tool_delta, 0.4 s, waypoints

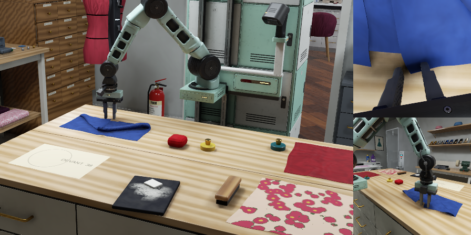R -285 705 2102, 0 100 0, -99 0 14, 28. Camera 724, 1 32 95, 100 -3 0

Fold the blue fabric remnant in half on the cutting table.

R500500507500500500472
